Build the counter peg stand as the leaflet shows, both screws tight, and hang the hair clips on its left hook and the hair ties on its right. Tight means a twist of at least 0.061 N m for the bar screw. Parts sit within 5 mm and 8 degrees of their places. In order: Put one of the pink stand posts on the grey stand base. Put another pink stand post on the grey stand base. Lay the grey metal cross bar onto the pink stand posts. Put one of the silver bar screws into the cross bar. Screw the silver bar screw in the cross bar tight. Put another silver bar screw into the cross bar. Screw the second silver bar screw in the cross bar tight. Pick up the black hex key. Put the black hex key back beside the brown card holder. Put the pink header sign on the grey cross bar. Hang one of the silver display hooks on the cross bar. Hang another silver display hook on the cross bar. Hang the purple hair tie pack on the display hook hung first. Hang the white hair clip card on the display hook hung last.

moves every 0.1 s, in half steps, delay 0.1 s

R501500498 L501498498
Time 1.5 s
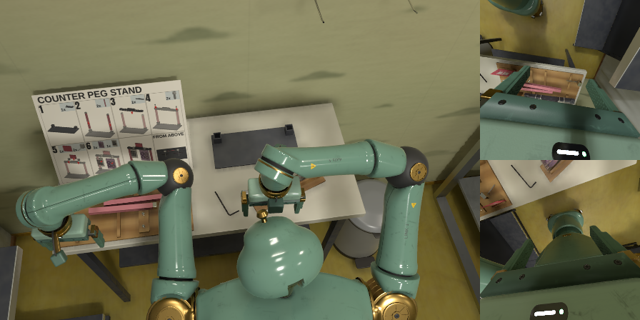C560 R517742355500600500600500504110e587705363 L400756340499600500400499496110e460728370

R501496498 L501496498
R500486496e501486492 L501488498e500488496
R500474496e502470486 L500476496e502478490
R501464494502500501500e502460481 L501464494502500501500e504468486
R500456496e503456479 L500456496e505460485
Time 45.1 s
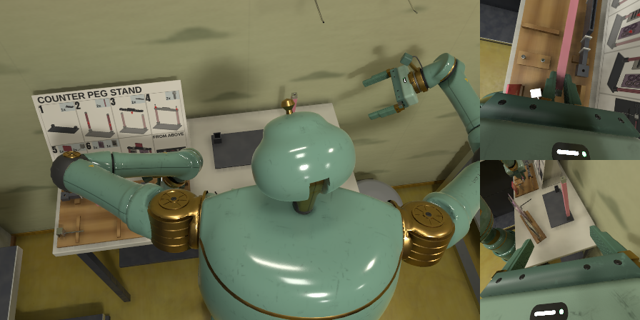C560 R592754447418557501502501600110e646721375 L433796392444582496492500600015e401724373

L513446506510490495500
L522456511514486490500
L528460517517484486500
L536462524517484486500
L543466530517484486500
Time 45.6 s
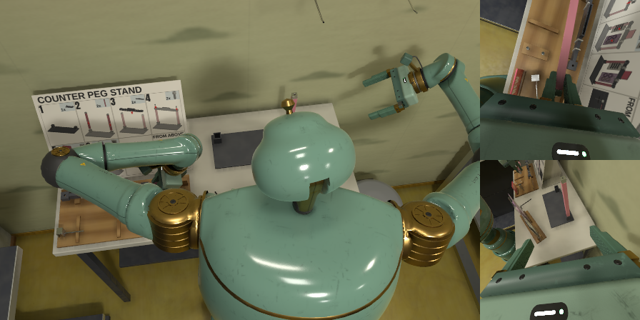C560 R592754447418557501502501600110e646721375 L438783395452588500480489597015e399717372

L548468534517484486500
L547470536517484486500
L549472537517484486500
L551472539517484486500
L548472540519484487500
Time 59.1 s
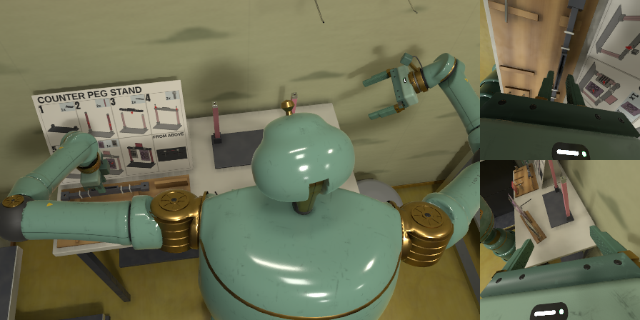C560 R592754447418557501502501600110e646722375 L396793399500600500488500599024e388704336

L501510498
L501510498
L500510500
L500512500
L500512500
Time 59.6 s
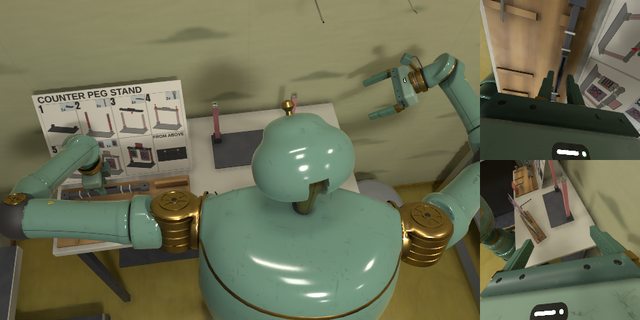C560 R592754447418557501502501600110e646722375 L396796399500600500488500599024e388705337

L500510500
L501508498
L499510497
L499510497
L501510498
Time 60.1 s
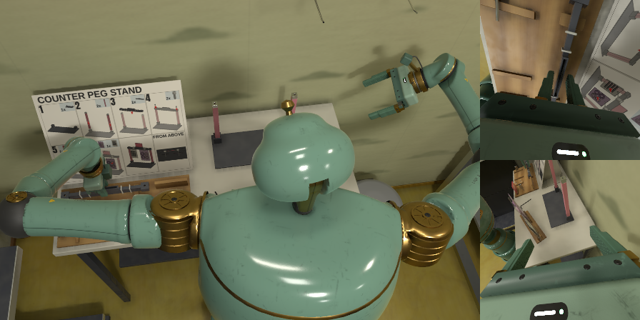C560 R592754447418557501502501600110e646722375 L396799399500600500488500599024e388706338

L501512498
L500512500
L500508500
L500506500
hold
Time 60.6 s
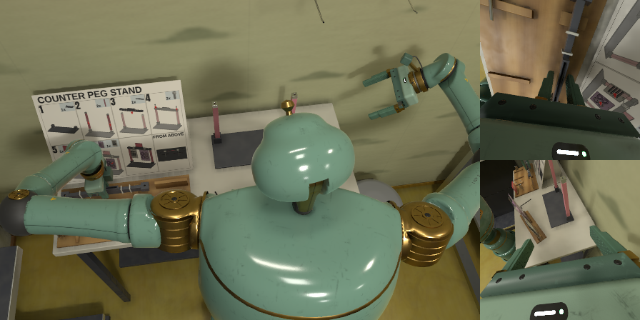C560 R592754447418557501502501600110e646722375 L396802399500600500488500599024e388707340

hold
hold
L500500500502500501476
hold
hold
hold
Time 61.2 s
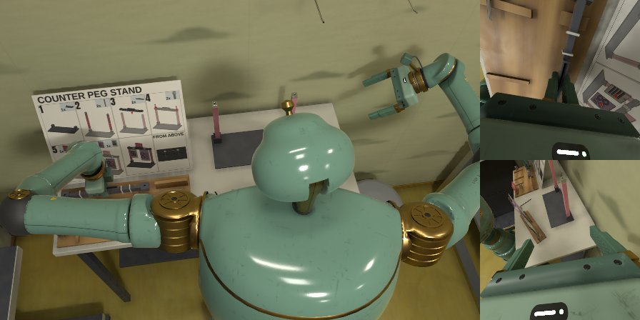C560 R592754447418557501502501600110e646722375 L396802399499600501488499599010e388707340

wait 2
L501486498
L501472498
L501456498
L502444501
L508432502
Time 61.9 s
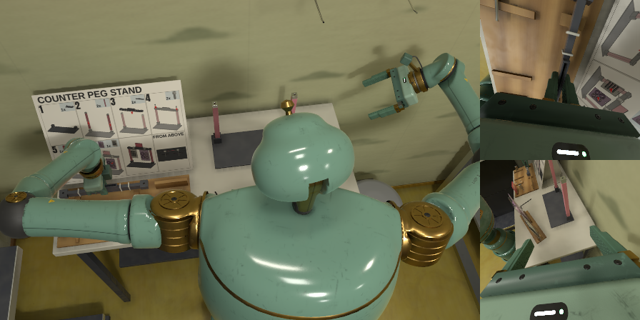C560 R592754447418557501502501600110e646722375 L396797398499600501489499599010e388705337

L517428505
L537434510498500499500
L553444511
L563452512
L569460513
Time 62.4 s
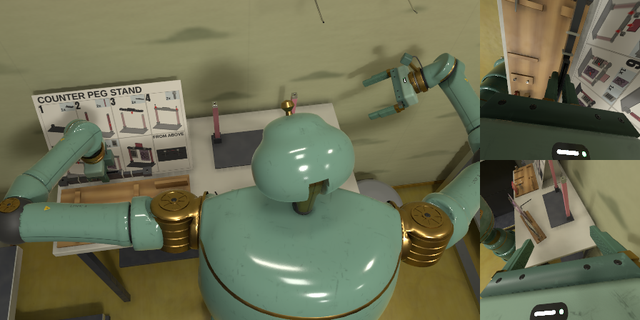C560 R592754447418557501502501600110e646722375 L403780400499600501488499599010e388702334

L573464515
L574468517
L574470517
L574470517
L574472517
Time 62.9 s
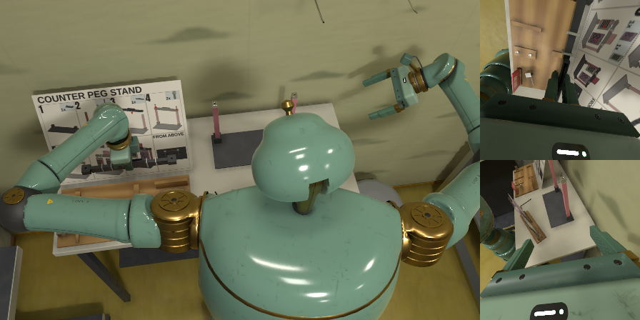C560 R592754447418557501502501600110e646722375 L422771404499600500488499599010e389705342

L574472517
L574472517
L572470518e519510567
L571470520
L571470520
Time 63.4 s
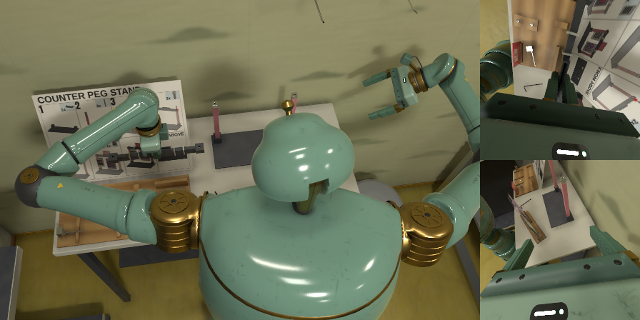C560 R592754447418557501502501600110e646722375 L442763409499600500488500599010e392710358

L573472521
L575472522
L575472522
L573474521
L572474523
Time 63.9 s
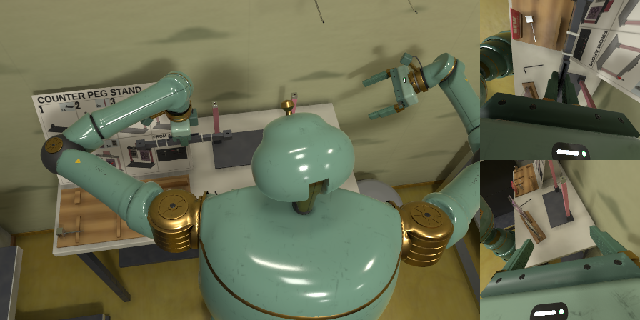C560 R592754447418557501502501600110e646722375 L462756415499600500488500599010e402710378

L574476525
L573478529
L572478531501500498500
L571482533
L569486534
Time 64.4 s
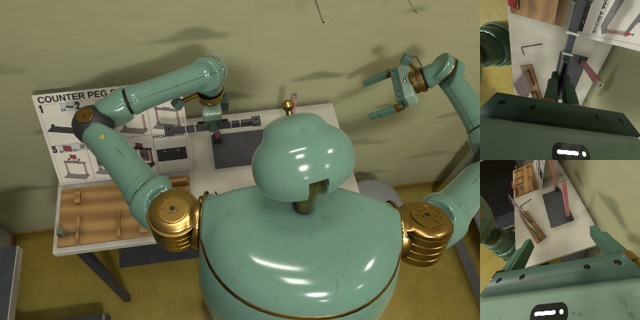C560 R592754447418557501502501600110e646722375 L482750423499600500488500599010e417706395

L568490538
L568494544
L561498553
L555500559
L547504565
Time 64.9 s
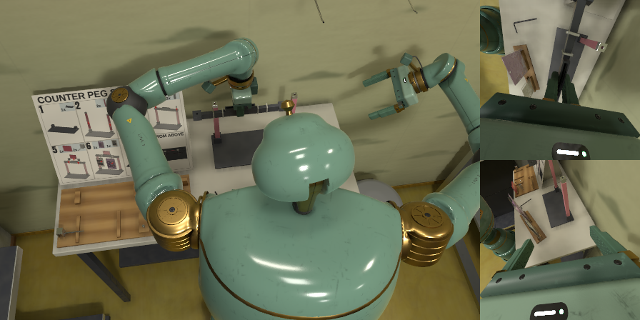C560 R592754447418557501502501600110e646722375 L500748434499600500488500599010e435704406

L540508567
L528518559
L515526547
L504528528
L499526516
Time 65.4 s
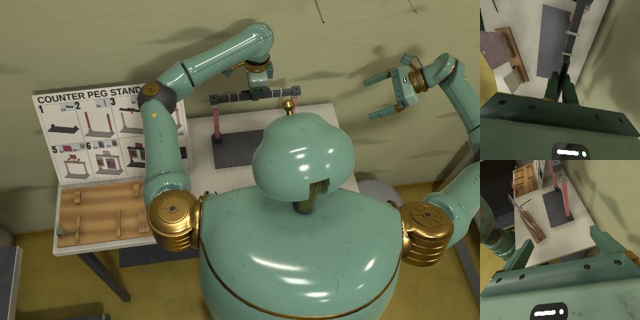C560 R592754447418557501502501600110e646722375 L510752450499600499488500599010e451707411

hold
L497504501
hold
hold
hold
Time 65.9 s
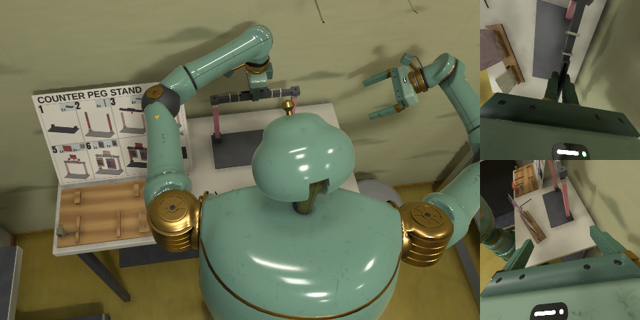C560 R592754447418557501502501600110e646722375 L510755452500600500488500599010e452710411

L499500497
L499502496
L499504496
L499506497
L500504500
L500502500
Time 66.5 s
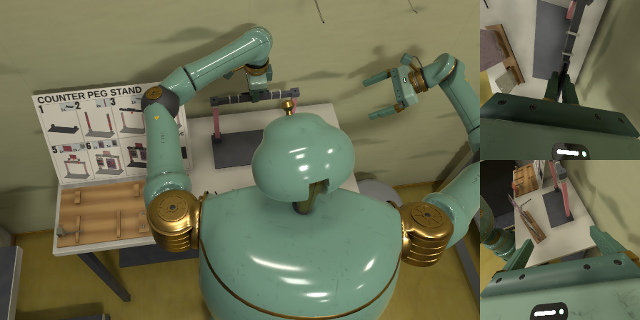C560 R592754447418557501502501600110e646722375 L510757452500600500488500599010e451711411

L501502498
L501502498
L499502497
L499502497
L501502498
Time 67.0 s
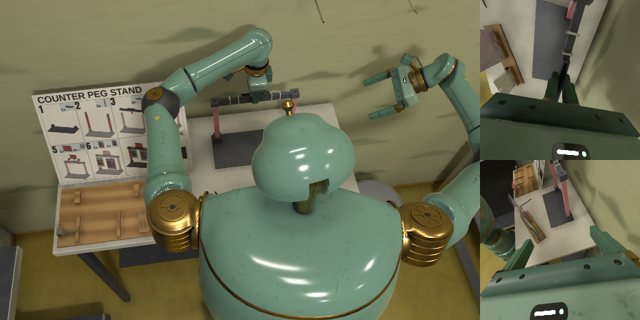C560 R592754447418557501502501600110e646722375 L510758452500600500488500599010e451712411

L501502498
L501502498
L498502499
L498504499
hold
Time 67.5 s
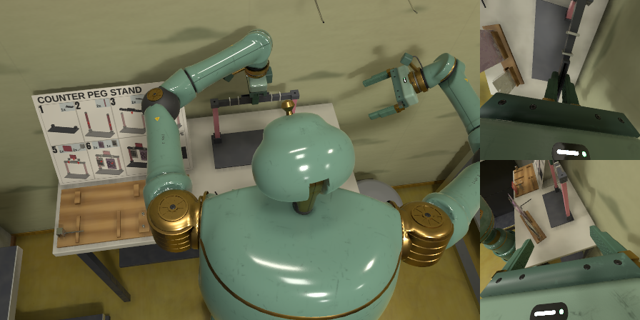C560 R592754447418557501502501600110e646722375 L510759452499600500488500599010e452712411

L501506498
L501508498
L498498499
L498498499
hold
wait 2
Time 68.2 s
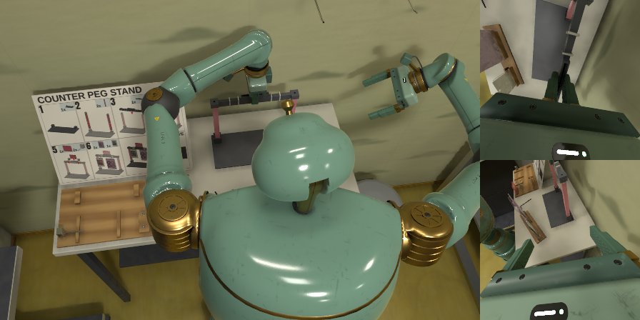C560 R592754447418557501502501600110e646722375 L510759452500600500488500599010e451712411

hold
L501500498500500500515
L501500498500500500514
hold
hold
